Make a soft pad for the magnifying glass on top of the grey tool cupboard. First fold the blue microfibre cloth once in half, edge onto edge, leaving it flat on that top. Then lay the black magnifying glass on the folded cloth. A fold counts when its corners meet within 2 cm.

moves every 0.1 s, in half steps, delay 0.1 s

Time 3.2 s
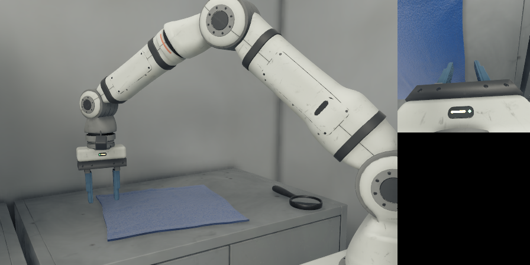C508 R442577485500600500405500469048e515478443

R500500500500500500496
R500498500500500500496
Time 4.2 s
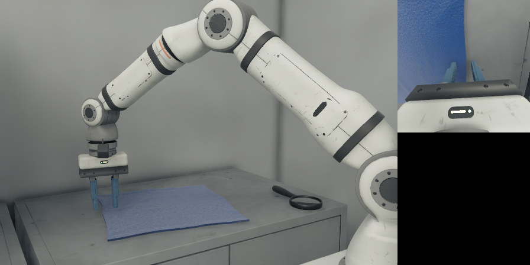C508 R443582485500600500405500469035e514479443

R504524501
R503514500
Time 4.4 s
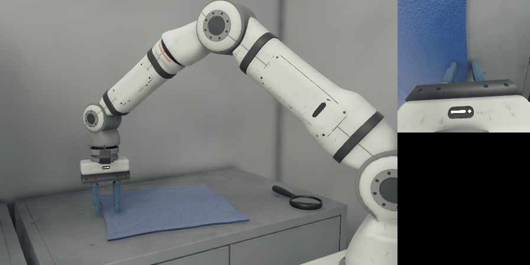C508 R444585485500600500405500469035e513480444

hold
R500506500
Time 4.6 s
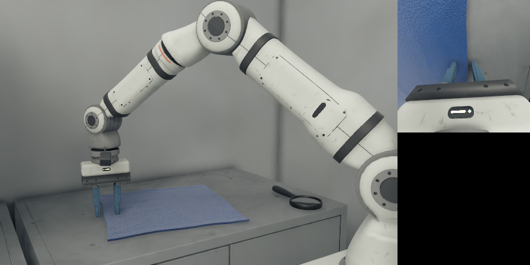C508 R444586485500600500405500469035e513480444

R500506500
R500506500500500500496
R503506500
R506506503500500500496
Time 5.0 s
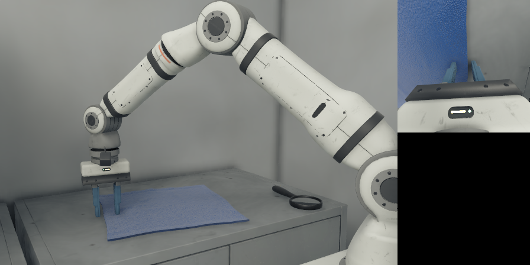C508 R444586485500600500405500469035e513481444

R510506504
R512506505499500501496
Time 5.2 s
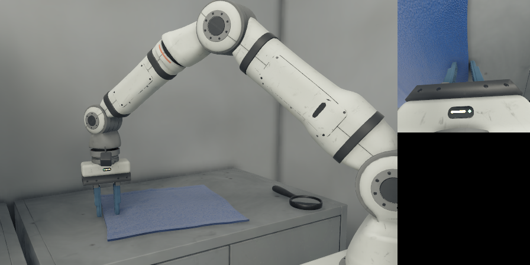C508 R444586485500600500405501469031e513480444

R514506505
R513506504500500500496
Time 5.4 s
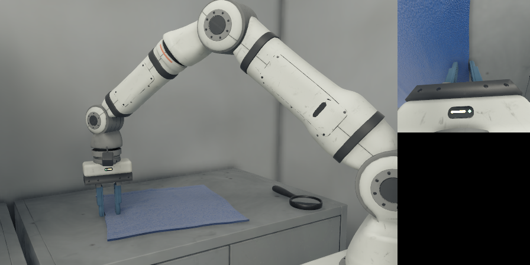C508 R445586486500600500405500469027e514480444

R510506501
R506506500500500500496
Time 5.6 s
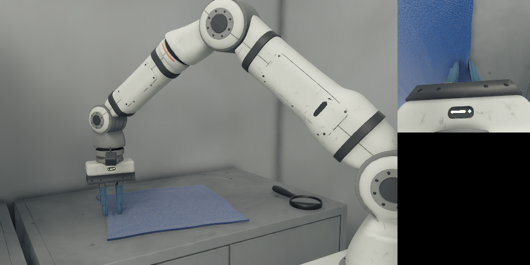C508 R447586486500600500405500469023e515479445

hold
R500506500499500499496
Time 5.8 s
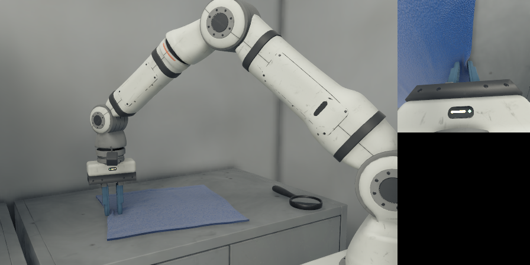C508 R447586486500600501405500469019e515479445

hold
R499506499500500500496
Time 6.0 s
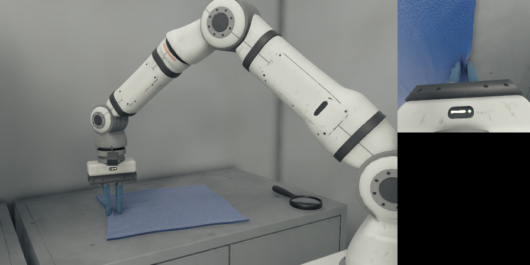C508 R447586486500600500405500469015e515479445

hold
R499506499499500501497
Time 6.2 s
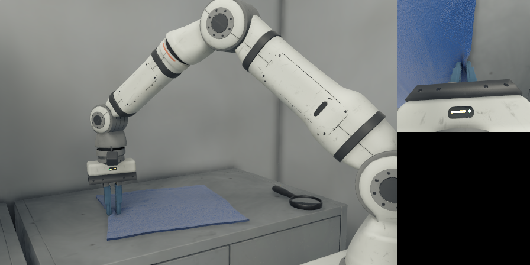C508 R447586486501600500405501469011e515479445

hold
R500506500500500500497
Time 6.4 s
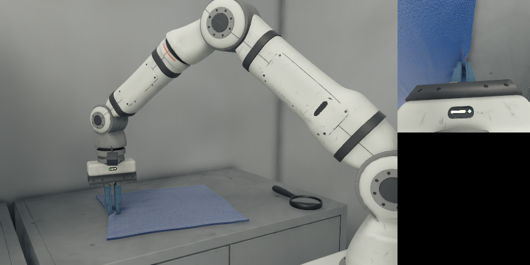C508 R447586486500600500405500469008e515479445

hold
hold
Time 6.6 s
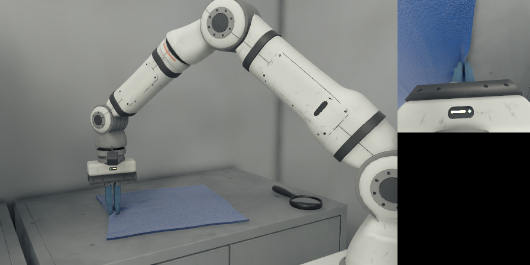C508 R447586486500600500405500469005e515479445

R500504500
R500498500
R503488500
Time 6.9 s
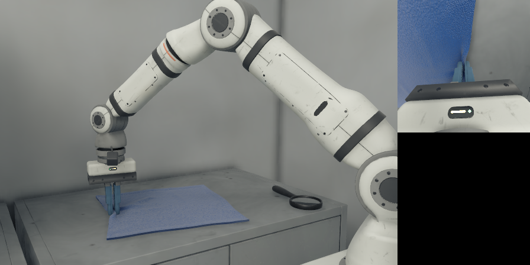C508 R447586486500600500405500469005e515479445

R517470505
R534454510
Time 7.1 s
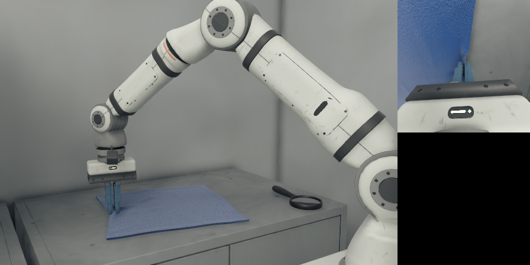C508 R447585486500600500405500469004e515478444

R550444516
R558442520
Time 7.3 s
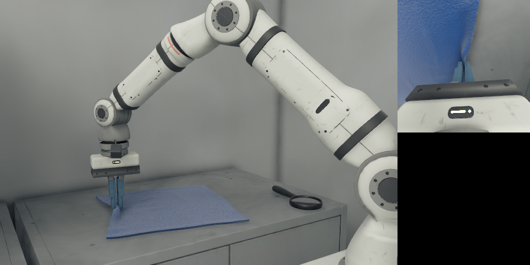C508 R450580487500600500405500469004e519475444

R558440520
R556436518
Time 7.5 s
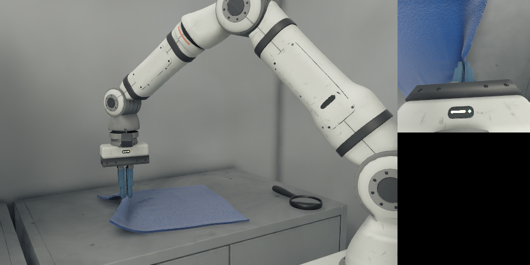C508 R456575489500600500405500469004e524471443

R549430514
R542426513
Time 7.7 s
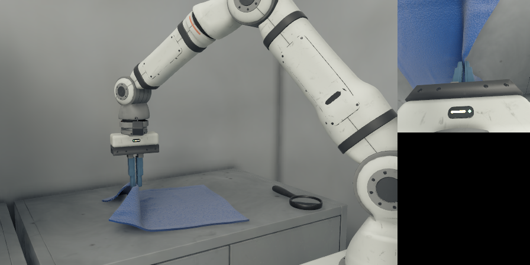C508 R462568491500600500405500469004e529467442

R537426512
R540432515
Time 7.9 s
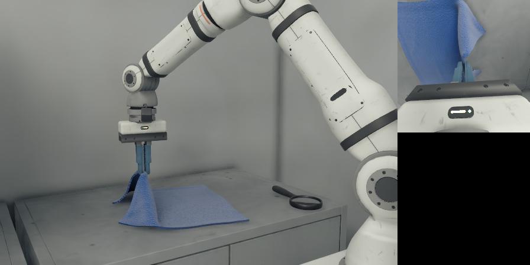C508 R467560492500600500405500469004e534463440

R553466518
R566504522
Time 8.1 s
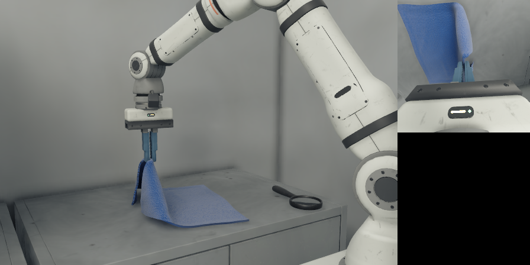C508 R471553494500600500405500469004e538460439

R568536523
R563550522
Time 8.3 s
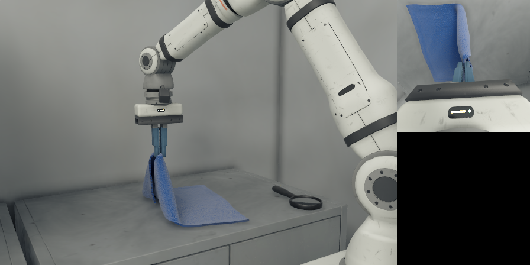C508 R477553496500600500405500469004e542459439

R560558520
R559560518500500500500
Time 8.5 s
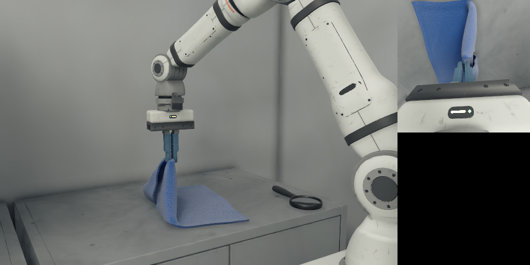C508 R484558498500600500405500469004e544458440

R558560520
R558560520
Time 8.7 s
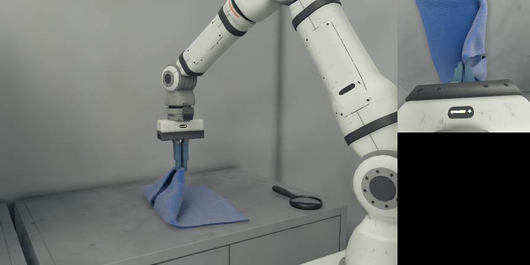C508 R490564500500600500405500469004e545458442

R558560520
R556556518
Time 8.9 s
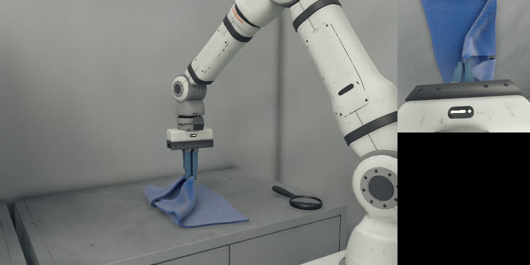C508 R496571502500600500405500469004e546459444

R549546514
R539536511
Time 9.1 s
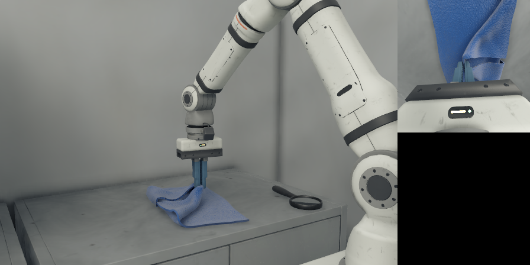C508 R502577504500600500405500469004e547460447

R522520506
hold
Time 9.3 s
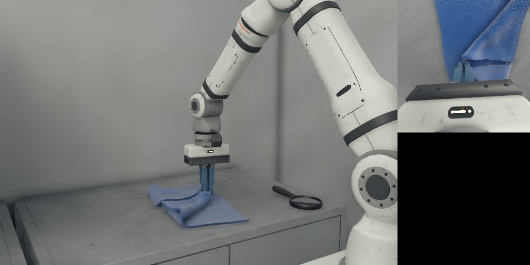C508 R506581505500600500405500469004e548461449

R500500500
hold
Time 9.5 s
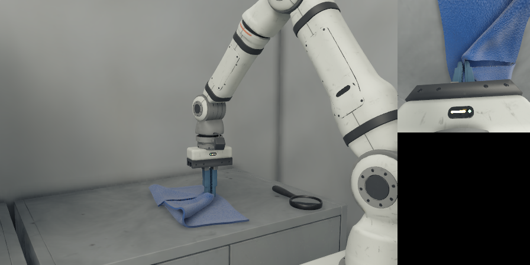C508 R507582506500600500405500469004e548461449

R500498500
R507490504
R514486505
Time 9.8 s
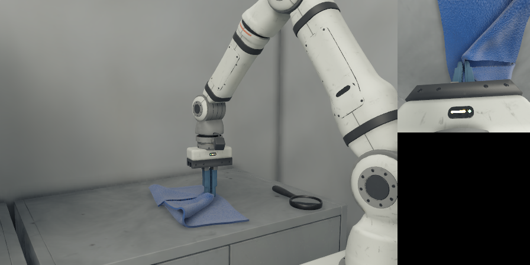C508 R507582506500600500405500469004e548461449

R520496505
R520510505
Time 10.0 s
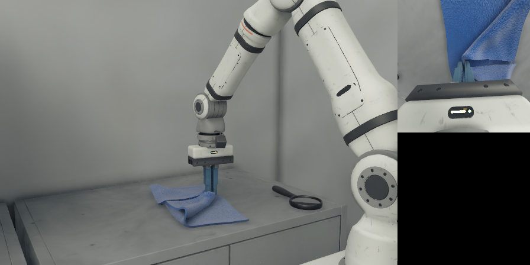C508 R509580506500600500405500469004e549460449

R512512505
hold
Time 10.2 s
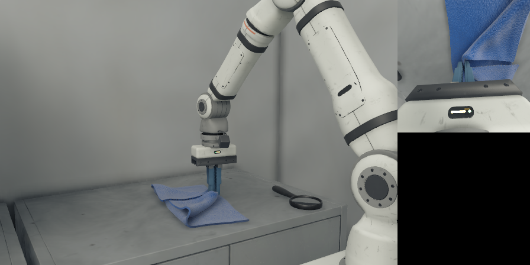C508 R511581507500600500405500469004e550460449

R500500500
hold
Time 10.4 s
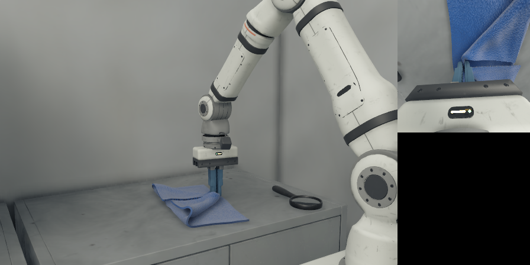C508 R511582507500600500405500469004e549460450

R501500499500500500534
hold
hold
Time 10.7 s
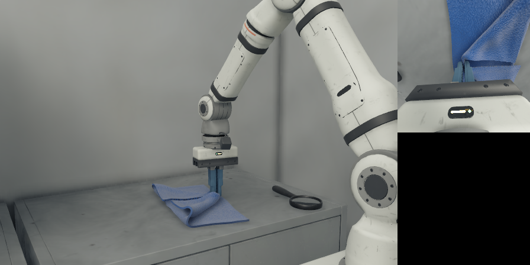C508 R511582507500600500405500469004e550460450

hold
hold
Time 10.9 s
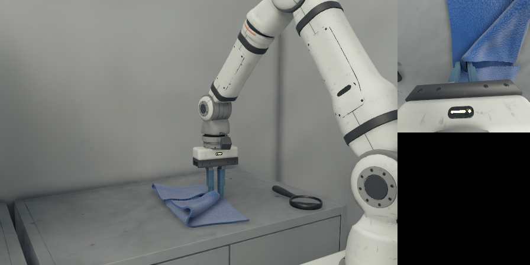C508 R511582507500600500405500469020e550460450

hold
hold
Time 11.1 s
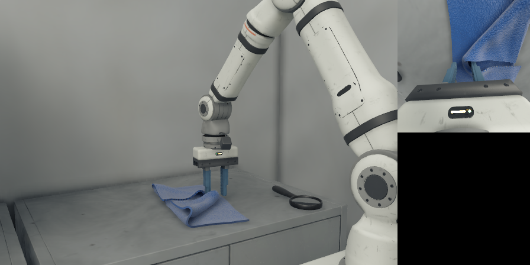C508 R511582507500600500405500469038e550460450

hold
R500494500500498500500
R501474501500494500500
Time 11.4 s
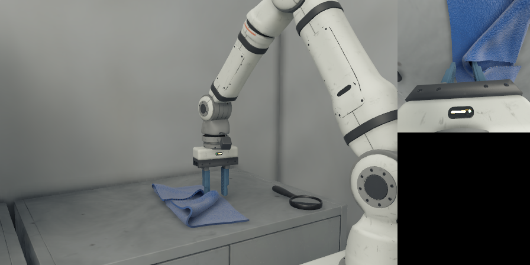C508 R511582507500600500405500469038e550460450

R497450500500490500500
R470444494500482500500
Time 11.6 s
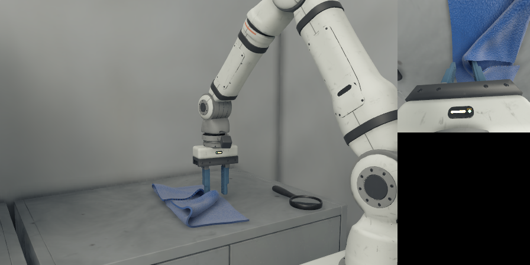C508 R511580507500600500406500467038e550460449

R436452488500476500500
R407472484500472500500
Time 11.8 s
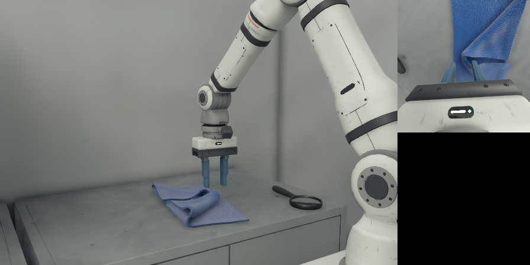C508 R509574507500600500408500462038e551458446

R397490483500470500500
R396510481499470501500
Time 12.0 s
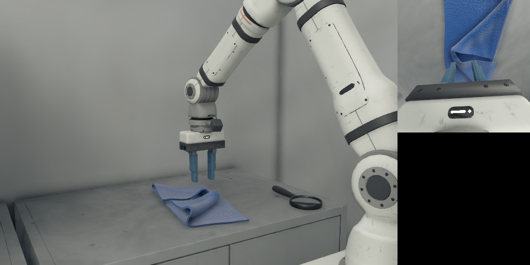C508 R500570505500600501412501453038e548459445

R401526484499470501500
R423544487500470500500
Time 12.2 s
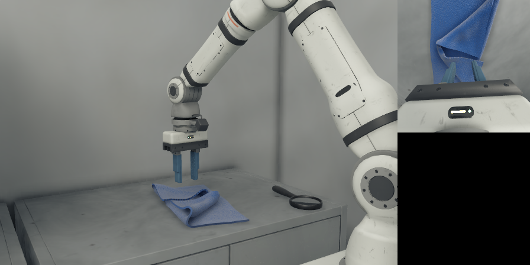C508 R489571503500600500418500443038e542461446

R450554490500472500500
R477550496499482501500
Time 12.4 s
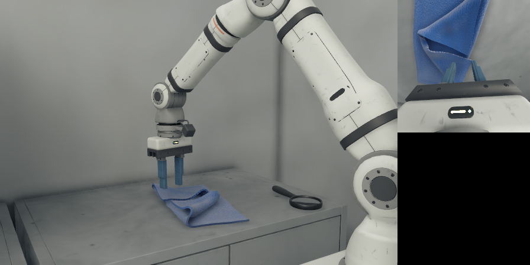C508 R480575502501600500424501435038e536465448

R494538497499492501500
R503520500
